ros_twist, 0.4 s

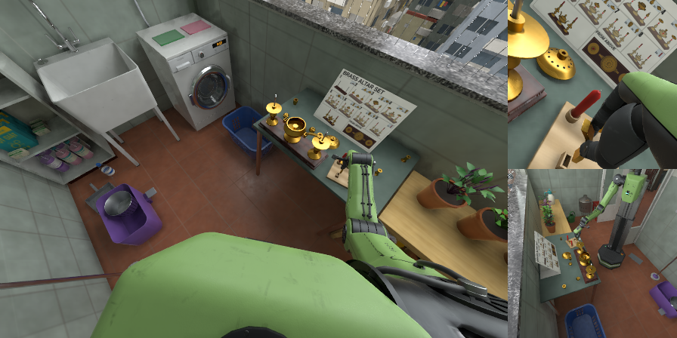R 599 -347 161, 0 -4 -100, 92 -40 2, 1, tips 15 36 124, 16 60 125, 7 44 63, -10 42 56. Base. Camera 114 12 886, 47 9 -88, 18 -98 0

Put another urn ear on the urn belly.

twist: {linear: {x: -0.002, y: -0.006, z: 0.042}, angular: {x: -0.01, y: 0.00, z: -0.05}}
gripper: {position: 0.000}
thumb: {thumb_x: 0.000, thumb_y: 0.000, thumb_z: 0.000}
index: {index_x: 0.000, index_y: 0.000, index_z: 0.000}
middle: {middle_x: 0.000, middle_y: 0.000, middle_z: 0.000}
ring: {ring_x: 0.000, ring_y: 0.000, ring_z: 0.000}
cmd_vel: {linear: {x: 0.000, y: 0.000}, angular: {z: 0.000}}
